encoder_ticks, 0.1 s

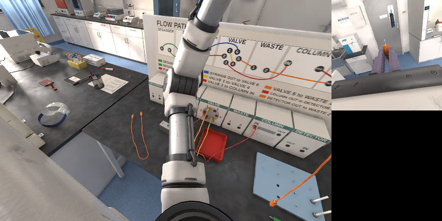R joints -30 100 15 93 -127 -72 -2, 527 -161 778, -11 -99 -5, -99 11 0, 11. Torso joints 684. Base. Head 30 44. Camera 241 40 660, 62 36 -69, 50 -87 0
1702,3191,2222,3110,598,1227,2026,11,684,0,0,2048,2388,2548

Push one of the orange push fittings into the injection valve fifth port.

1742,3188,2236,3102,594,1244,2046,0,683,0,0,2048,2388,2548
